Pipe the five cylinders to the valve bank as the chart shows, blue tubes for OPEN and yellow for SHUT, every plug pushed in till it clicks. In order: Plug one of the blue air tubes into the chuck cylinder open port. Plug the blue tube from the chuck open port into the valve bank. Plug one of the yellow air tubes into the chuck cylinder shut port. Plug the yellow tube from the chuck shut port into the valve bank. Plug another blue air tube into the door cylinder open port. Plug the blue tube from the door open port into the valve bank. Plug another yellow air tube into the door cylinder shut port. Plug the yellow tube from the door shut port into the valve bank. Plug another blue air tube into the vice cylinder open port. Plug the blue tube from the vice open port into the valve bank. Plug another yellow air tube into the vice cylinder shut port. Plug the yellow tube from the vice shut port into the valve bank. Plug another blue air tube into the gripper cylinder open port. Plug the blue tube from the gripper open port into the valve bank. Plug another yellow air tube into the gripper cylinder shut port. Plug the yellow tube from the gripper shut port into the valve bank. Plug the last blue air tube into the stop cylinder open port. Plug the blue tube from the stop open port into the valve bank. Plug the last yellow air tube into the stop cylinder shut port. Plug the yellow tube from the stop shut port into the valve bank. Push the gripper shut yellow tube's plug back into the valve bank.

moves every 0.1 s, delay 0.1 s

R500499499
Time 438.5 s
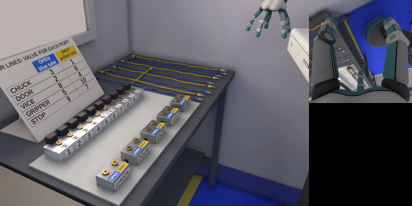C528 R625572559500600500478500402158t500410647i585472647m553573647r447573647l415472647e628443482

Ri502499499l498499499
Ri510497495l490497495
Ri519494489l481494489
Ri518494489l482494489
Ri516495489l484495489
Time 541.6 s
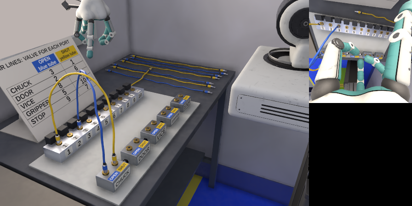C528 R451562478500600509596498529021t500481632i609465633m511515632r489515633l391465633e537459436

hold
hold
R502499500
hold
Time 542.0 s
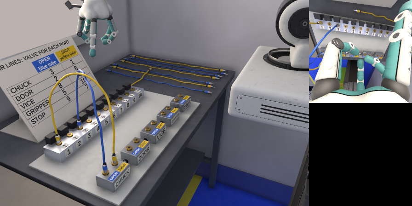C528 R452563478500600508596498529021t500481632i609465633m511515632r489515633l391465633e538459437

hold
hold
B500496500
B500485500
B500469500
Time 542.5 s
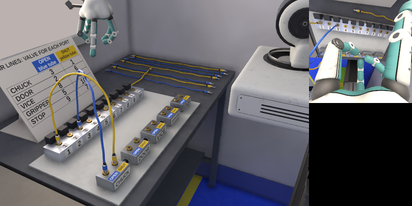C528 R452562478500600509596498529021t500481632i609465633m511515632r489515633l391465633e539459438

B500456500
B500448499
B500447499
B500451500
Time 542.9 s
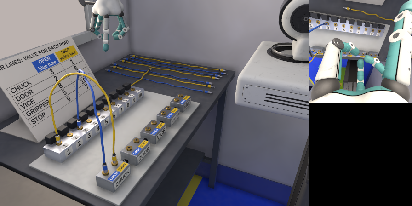C528 R461562495500600508596498529021t500481632i609465633m511515632r489515633l391465633e547459454

B500461500
B500475500
hold
R499499496
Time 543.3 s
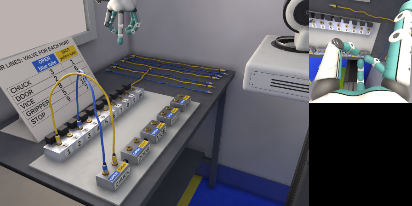C528 R469562511500600508596498529021t500481632i609465633m511515632r489515633l391465633e555459469

hold
hold
hold
hold
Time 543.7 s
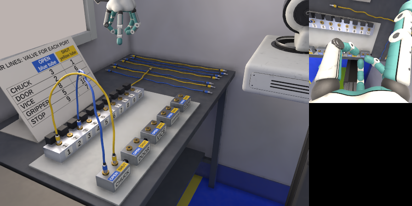C528 R468562509500600509596497529021t500481632i609465633m511515632r489515633l391465633e555459469

hold
hold
hold
hold
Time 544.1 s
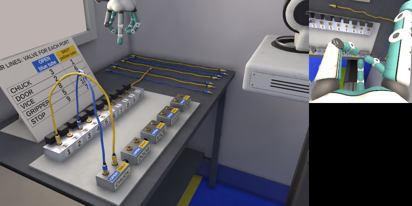C528 R469562510500600508596498529021t500481632i609465633m511515632r489515633l391465633e555459469

R503515516499483500500t500498500m502502500r498501500
R504531532499465500500t500494500m504505500r496504500
R504537539499459500500t500493500m504506500r496506500
R504536537498459500500
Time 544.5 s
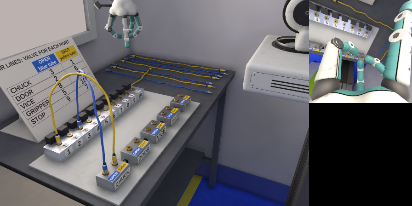C528 R469569517498600507585498553026t500479632i609465633m512517632r488516633l391465633e553462473

R505536536499459500500
R505536536499459500500r499501500
R504536537499459499500m501500500
R504537538500458499500
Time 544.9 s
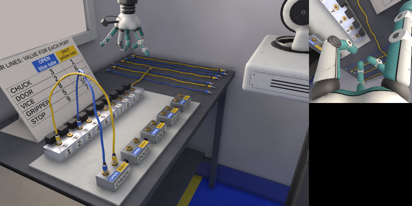C528 R470586533496600503537499593036t500474632i609465633m515521632r485521633l391465633e547472484

R504538538500457499500
R504537538500457499500
R504537537501458499500
R504538537501459499500
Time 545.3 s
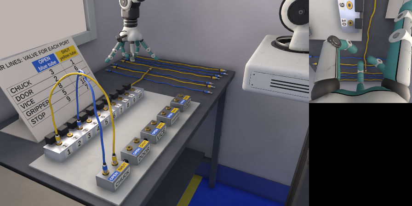C528 R471603550498600499473500596036t500474632i609465633m515521632r485521633l391465633e542488497

R504537535501464499500
R503536532501473500500
R503534527501483500500
R503533523
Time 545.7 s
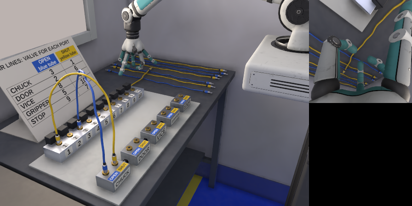C528 R472620566500600499428501569036t500474632i609465633m515521632r485521633l391465633e540509506

R502522515501498501500
R501509506
hold
hold
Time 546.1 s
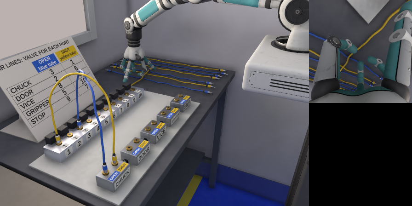C528 R473630573500600499423500564036t500474632i609465633m515521632r485521633l391465633e540522510

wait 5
R501499499
hold
hold
R500513500500499500500
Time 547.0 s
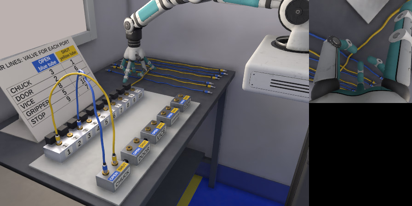C528 R473630573500600500423500564036t500474632i609465633m515521632r485521633l391465633e540522510

R500525501500497500500
R501525501
R501517501500499500500
R501512500
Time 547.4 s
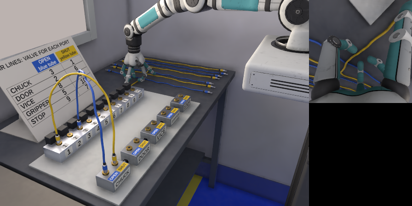C528 R473639573500600500421500562036t500474632i609465633m515521632r485521633l391465633e539531510

R501508500
R501503500
R501501499l498499498
Rl497499498
